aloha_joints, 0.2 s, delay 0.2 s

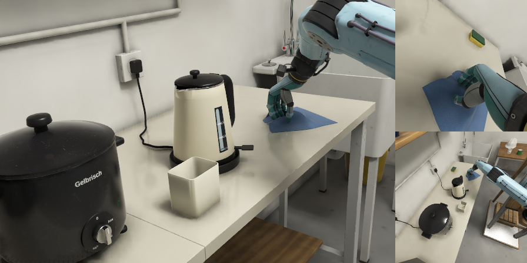R joints 105 70 -50 64 86 49 -69, -225 -733 840, 1 5 -100, -24 -97 -6, 34, tips 15 24 125, 21 73 125, 4 72 125, -13 72 121, -28 76 109. Torso joints 596. Camera 865 -147 1276, -71 -61 -36, -63 78 -7
[1.836, 1.222, -0.881, 1.119, 1.505, 0.860, -1.199, 0.35, 0.015, 0.024, 0.125, 0.021, 0.073, 0.125, 0.004, 0.072, 0.125, -0.013, 0.072, 0.121, -0.028, 0.076, 0.109, 0.596]

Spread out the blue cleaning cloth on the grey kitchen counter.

[1.858, 1.243, -0.879, 1.054, 1.487, 0.882, -1.185, 0.10, 0.016, 0.037, 0.123, 0.021, 0.061, 0.125, 0.004, 0.063, 0.125, -0.013, 0.060, 0.121, -0.028, 0.062, 0.109, 0.596]
